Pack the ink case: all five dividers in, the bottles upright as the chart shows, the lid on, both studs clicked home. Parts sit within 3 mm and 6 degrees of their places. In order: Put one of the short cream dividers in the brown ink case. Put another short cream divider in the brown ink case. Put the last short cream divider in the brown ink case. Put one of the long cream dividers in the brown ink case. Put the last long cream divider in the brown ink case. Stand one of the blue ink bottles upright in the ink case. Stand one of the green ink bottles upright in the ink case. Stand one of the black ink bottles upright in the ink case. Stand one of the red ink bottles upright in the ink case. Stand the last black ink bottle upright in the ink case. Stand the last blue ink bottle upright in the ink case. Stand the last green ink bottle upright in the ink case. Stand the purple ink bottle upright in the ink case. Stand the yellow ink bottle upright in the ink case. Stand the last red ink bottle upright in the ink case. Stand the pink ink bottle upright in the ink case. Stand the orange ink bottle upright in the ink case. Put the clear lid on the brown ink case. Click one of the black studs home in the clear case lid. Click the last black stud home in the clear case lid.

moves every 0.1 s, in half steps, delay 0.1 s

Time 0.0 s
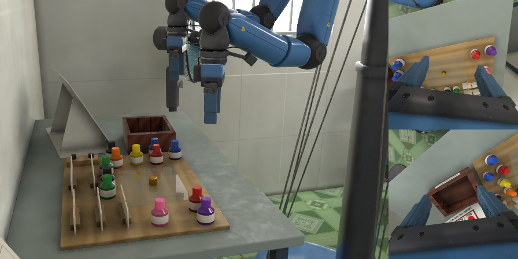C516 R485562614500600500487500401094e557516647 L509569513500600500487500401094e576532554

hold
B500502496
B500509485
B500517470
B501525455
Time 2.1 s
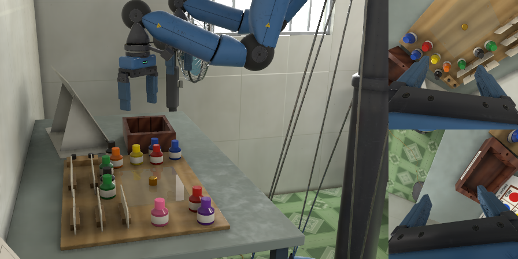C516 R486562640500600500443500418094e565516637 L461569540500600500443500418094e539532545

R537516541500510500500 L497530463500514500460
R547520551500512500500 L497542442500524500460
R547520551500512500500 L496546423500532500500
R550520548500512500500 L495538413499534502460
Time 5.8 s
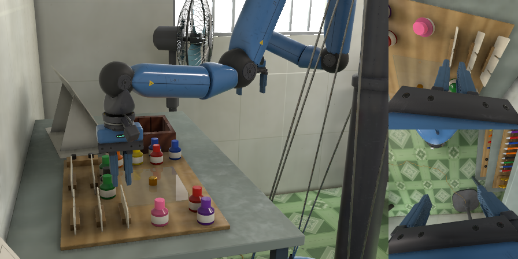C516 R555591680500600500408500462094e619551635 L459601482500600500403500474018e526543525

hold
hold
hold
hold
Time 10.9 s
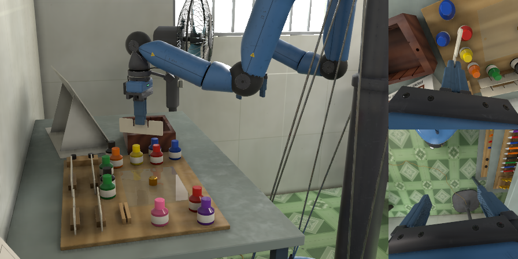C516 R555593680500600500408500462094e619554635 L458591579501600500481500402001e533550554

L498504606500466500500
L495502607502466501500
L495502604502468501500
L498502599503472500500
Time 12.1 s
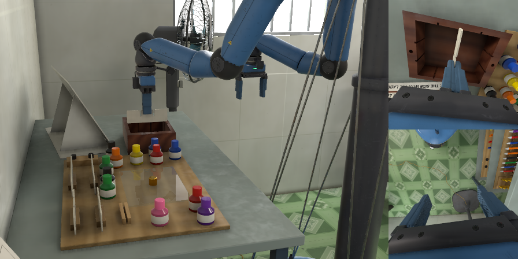C516 R555593680500600500408500462094e619554635 L458595619501600500522500402001e523543572

hold
L498504499
L500508497
L500510497
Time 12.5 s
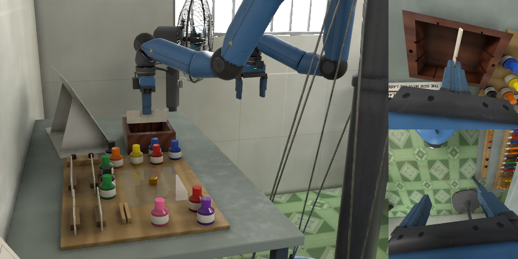C516 R555593680500600500408500462094e619554635 L458596619500600500522500402001e523543572

L501514498
L501510498
hold
hold
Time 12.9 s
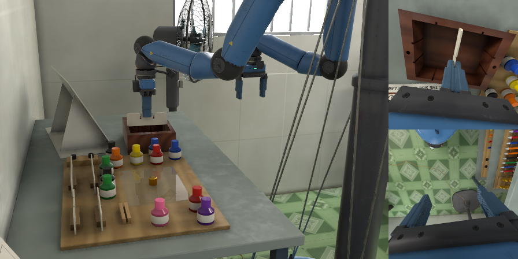C516 R555593680500600500408500462094e619554635 L458598619500600500522500402001e524543572

R500500500
L500502500
L500516500
L502534501
L502546501
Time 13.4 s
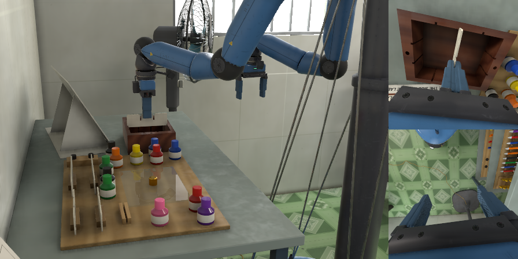C516 R555593680500600500408500462094e619554635 L458601619501600500522500402001e524543572

L500550500
L499542502
L500530500
L502516501
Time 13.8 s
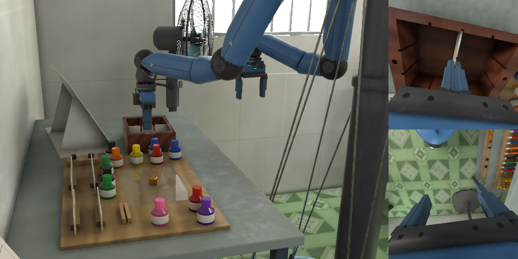C516 R555593680500600500408500462094e619554635 L458611619501600500522500402001e523543572

hold
hold
hold
L500500500500500500514
L500500500500500500512
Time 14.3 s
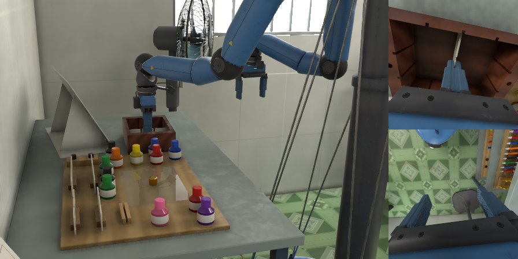C516 R555593680500600500408500462094e619554635 L458612619500600500522500402001e523543572

hold
hold
hold
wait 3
L501484498
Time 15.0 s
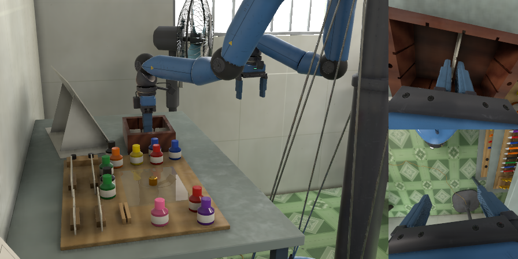C516 R555593680500600500408500462094e619554635 L458612619500600500522500402013e523543572

L501466498
L500456500
L501454496
L499458477500494500500
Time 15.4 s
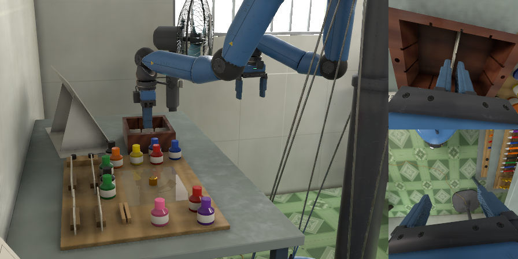C516 R555593680500600500408500462094e619554635 L458605619500600500522500402013e524544571

L496466453500486500500
L492478425498478499500
L489490401498472499505
L490498393500468500500
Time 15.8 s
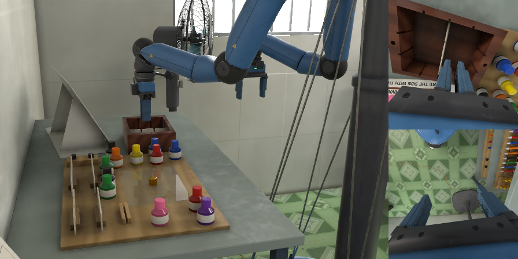C516 R555593680500600500408500462094e619554635 L457598606500600500534500406013e527547564

L492504394500466500500
L492504394500466500500
L489500394498464499500
L488498396498464499500
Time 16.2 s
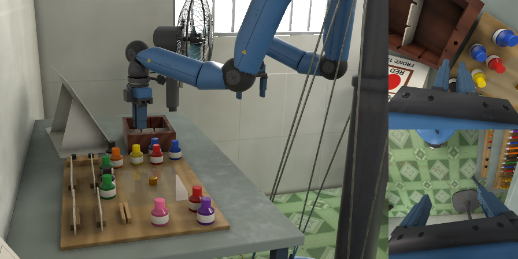C516 R555593680500600500408500462094e619554635 L455599582500600501557501418018e531549555

L489500399499464502500
L489500399499462502500
L489498399498462499500
L490498400498464499500
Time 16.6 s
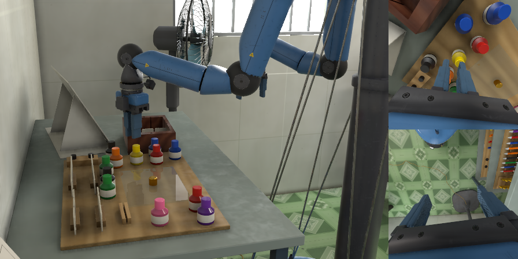C516 R555593680500600500408500462094e619554635 L453598559500600501578501438018e532550549

L492500401498464499500
L495498401500464500500
L496496399499464502500
L495498396497462500500
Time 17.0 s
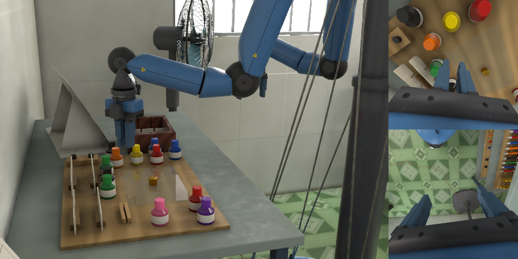C516 R555593680500600500408500462094e619554635 L452598537500600501592500462018e531550543

L493500392498462499500
L490498390500464500500
L489496391499464502500
L489498391497464500500
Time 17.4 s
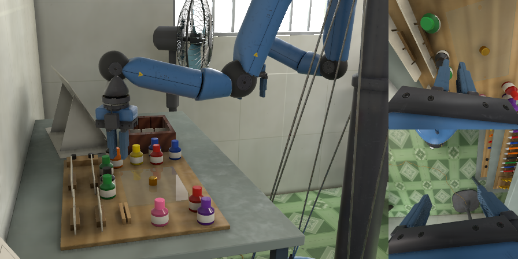C516 R555593680500600500408500462094e619554635 L451598513500600501599500489018e526547536

L490500390498466499500
L490500393500470500500
L490502400499472502500
L493504414497476500500
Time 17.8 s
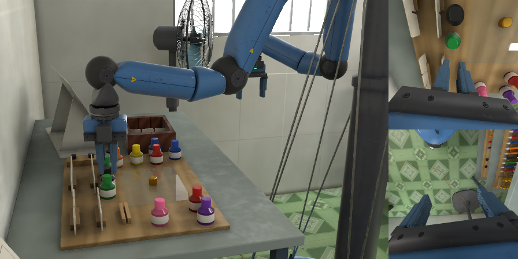C516 R555593680500600500408500462094e619554635 L449598489500600501599500514018e519542525

L494508432498482499500
L496514458499490502500
L498516482
L501512496
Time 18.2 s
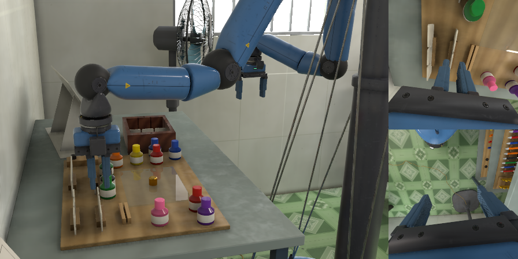C516 R555593680500600500408500462094e619554635 L448601477500600501597500526018e515539520

hold
hold
hold
L498514499
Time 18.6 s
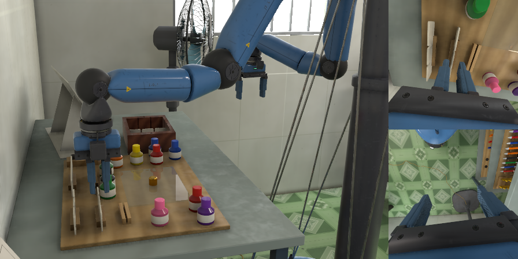C516 R555593680500600500408500462094e619554635 L448602476499600500597500526018e515539520

L497530498
L497534498
L498530499
L500518500
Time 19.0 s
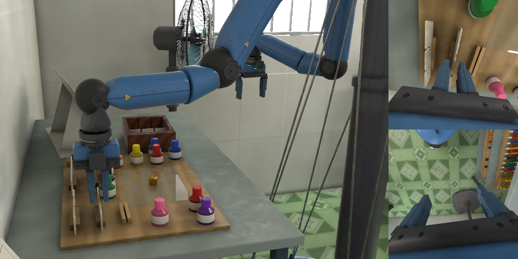C516 R555593680500600500408500462094e619554635 L447609476500600500597500526018e514538519

hold
L500498500500500500500
L500498500500500500481
hold
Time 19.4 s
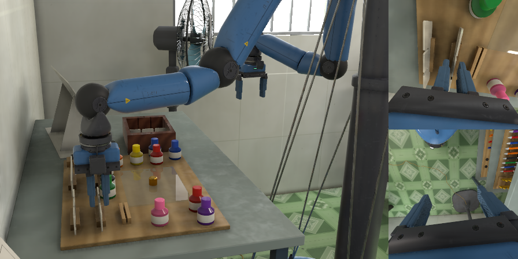C516 R555593680500600500408500462094e619554635 L447609476500600500597500526018e514538519

hold
hold
hold
hold
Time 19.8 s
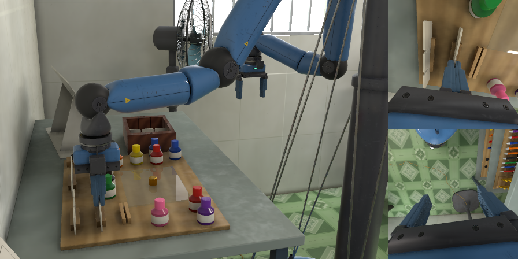C516 R555593680500600500408500462094e619554635 L447609476500600500597500525001e514538519

L500498500
L500486500
L498472499
L499456502
L500444503
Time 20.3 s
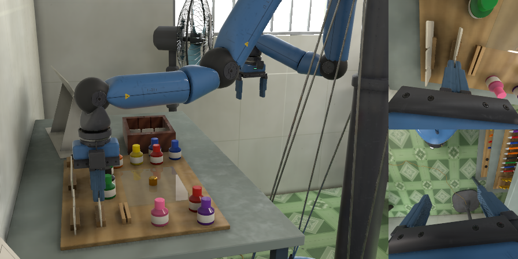C516 R555593680500600500408500462094e619554635 L447604476499600500597501526001e515538520

L502446504
L502458504
L502478501
hold
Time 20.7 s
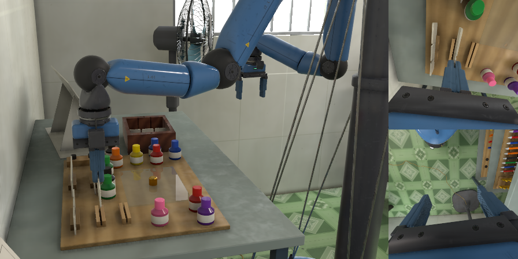C516 R555593680500600500408500462094e619554635 L448595477499600500597500525001e515539520

hold
L500498500
L500496503
L502490518500506500500
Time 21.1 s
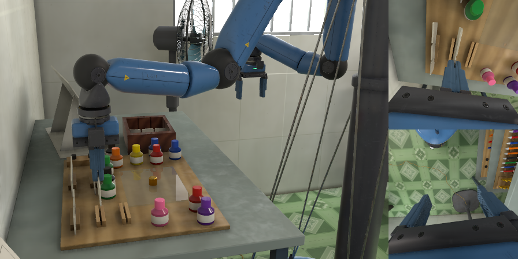C516 R555593680500600500408500462094e619554635 L447594477500600500597500526001e515539520

L503486541500512500500
L506488571500520500500
L509490595501526498500
L509496605501528498500
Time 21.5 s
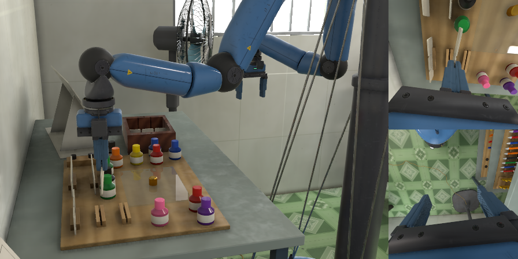C516 R555593680500600500408500462094e619554635 L448592491500600500599500511001e519543527

L505500607500528500500
L505502607500530500500
L505500607501532498500
L508500606501534498500
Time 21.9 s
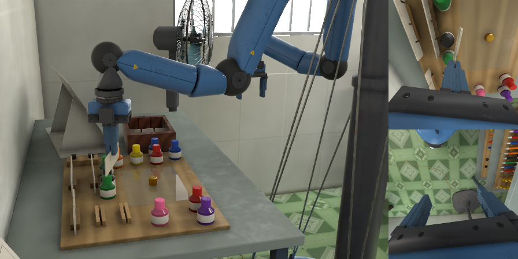C516 R555593680500600500408500462094e619554635 L449592515500600500599500488001e525547537

L510498607502534501500
L507498608502534501500
L504500608501534498500
L505500607501536498500
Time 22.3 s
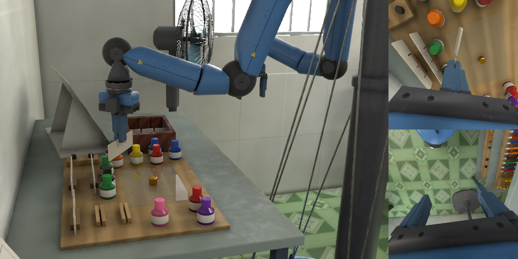C516 R555593680500600500408500462094e619554635 L450591539500600500593500463001e528549545

L510500603502536501500
L513500602502536501500
L512498604501536498500
L506498605501534498500
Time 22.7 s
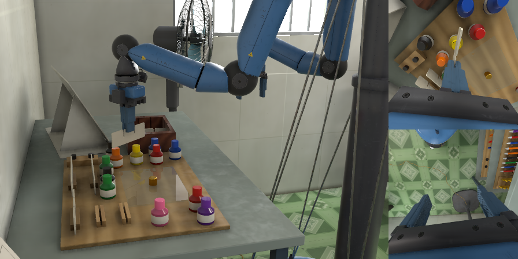C516 R555593680500600500408500462094e619554635 L453592562500600500579499439001e530549551

L504500606502534501500
L504500606502536501500
L505500604500534500500
L505502607501532498500
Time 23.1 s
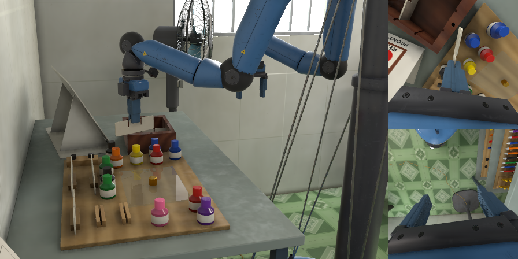C516 R555593680500600500408500462094e619554635 L453592585500600499560499420001e527548558

L506504609503532500500
L510500607502532501500
L512498604500530500500
L507500601500528500500
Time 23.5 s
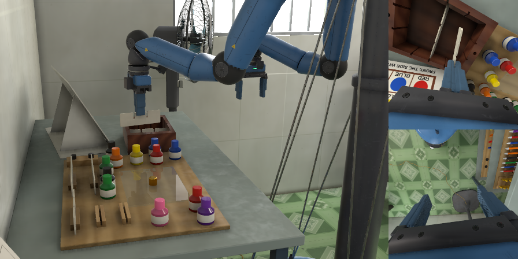C516 R555593680500600500408500462094e619554635 L455592609500600499539499408001e523544568

L503504596503526500500
L501504582503522500500
L500504562502516501500
L502510536
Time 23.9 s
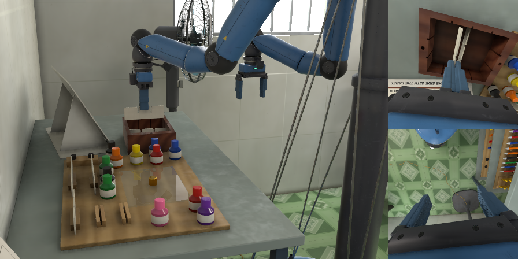C516 R555593680500600500408500462094e619554635 L455593628500600500523500403001e518539578

L501516516500502500500
L501510506
hold
L501500498
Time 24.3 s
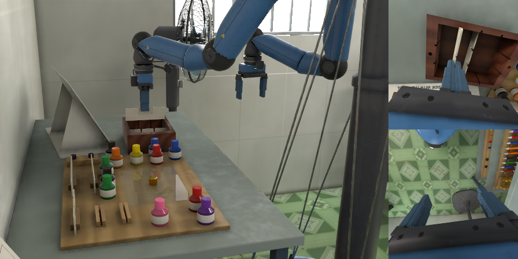C516 R555593680500600500408500462094e619554635 L455595630500600500522500403001e518538579

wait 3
L501502498
L501504498
L500508500
L500510500
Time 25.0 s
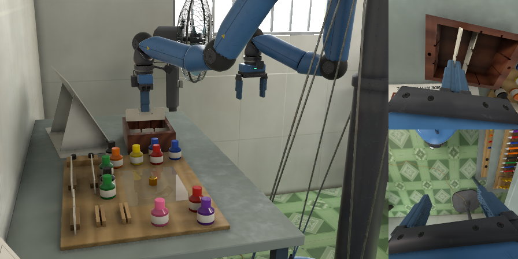C516 R555593680500600500408500462094e619554635 L455596630500600500522500403001e518538579

L500506500
hold
hold
hold
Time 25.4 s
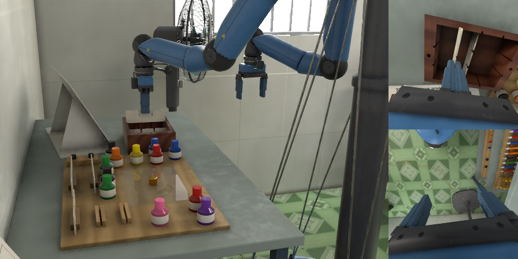C516 R555593680500600500408500462094e619554635 L456598630500600500522500403001e518538579

L500518500
L500538500
L500550500
L502552501
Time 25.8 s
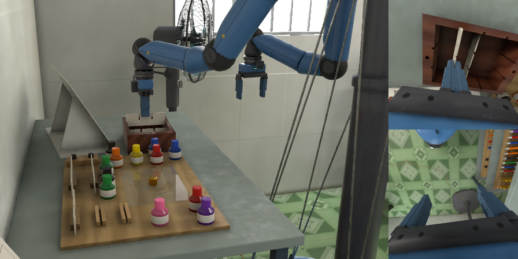C516 R555593680500600500408500462094e619554635 L456603630501600500522499403001e518538580

L502544501
L500530500
L500514500
hold
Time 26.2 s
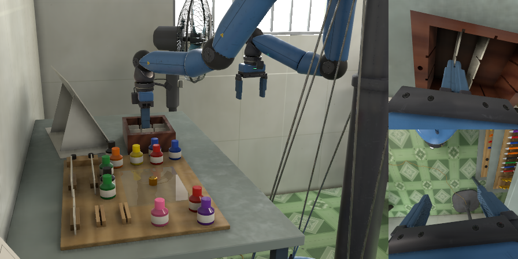C516 R555593680500600500408500462094e619554635 L455611630501600500522499403001e517537580

hold
hold
L500504500500500500514
L500504500500500500512
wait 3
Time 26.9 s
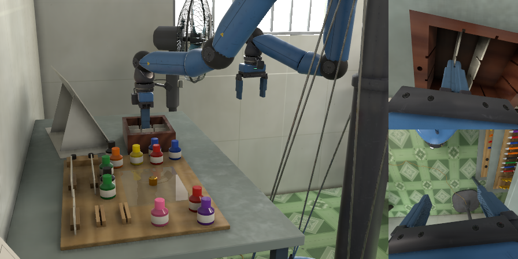C516 R555593680500600500408500462094e619554635 L456611630501600500522500403007e517537580

hold
hold
hold
hold
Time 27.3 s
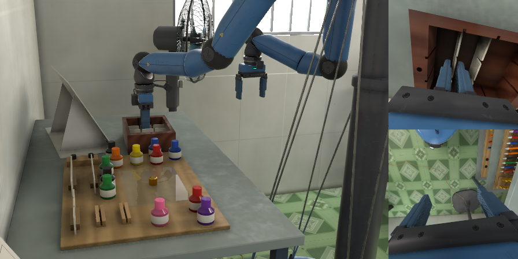C516 R555593680500600500408500462094e619554635 L455612630501600500522500403013e517537580

hold
L501498498
hold
hold
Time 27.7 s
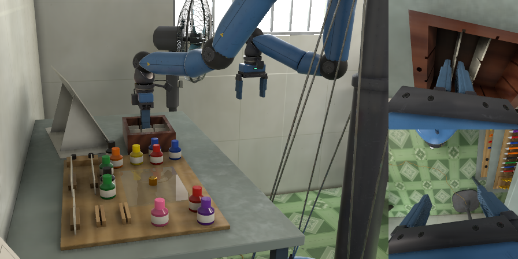C516 R555593680500600500408500462094e619554635 L456612630501600500522500403013e517537580

hold
L500484500
L500468500
L501458498
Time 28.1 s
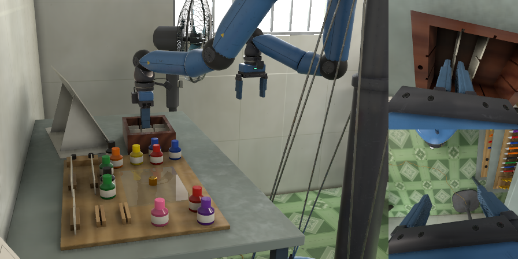C516 R555593680500600500408500462094e619554635 L455608630500600500522500403013e518538580

L502454494
L498458479500494500500
L494468457500488500500
L489480426500480500500
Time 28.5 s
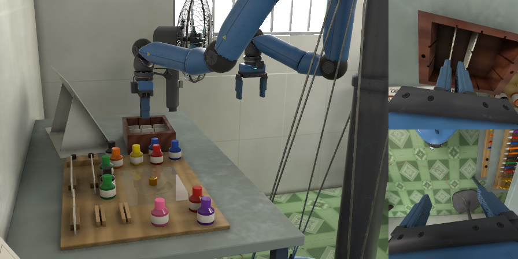C516 R555593680500600500408500462094e619554635 L455599625500600500527500404013e520540576

L485490401500474500505
L484498388500472500500
L482502387498470499500
L483502390498468499500
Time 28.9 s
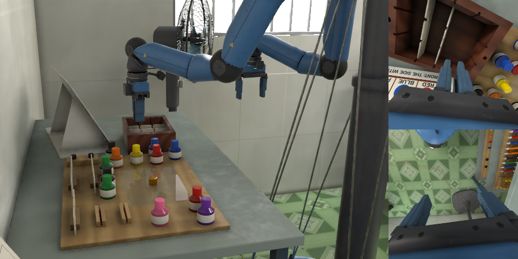C516 R555593680500600500408500462094e619554635 L452598601500600500546500411013e523545565

L484502395500468500500
L485500396500468500500
L484498395498466499500
L482498391497466500500
